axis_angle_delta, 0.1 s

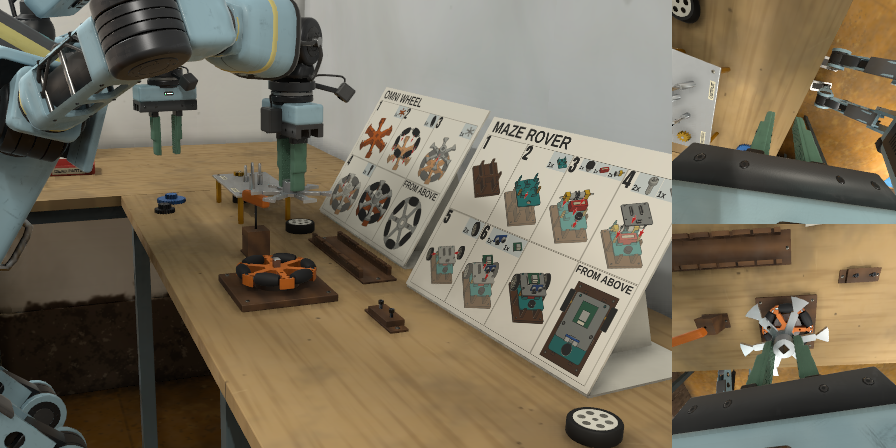R 420 -402 172, 0 0 -100, 0 -100 0, 27. L 373 20 162, 0 0 -100, -100 3 0, 26. Base. Camera -154 -1483 430, 50 83 -26, 86 -51 2

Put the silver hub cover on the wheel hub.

right position: -0.1 0.0 -0.2; rotation: -0.01 0.00 1.00 1.3; gripper: 2.1
left position: 0.0 0.2 0.0
base: 0.0 0.0 0.0
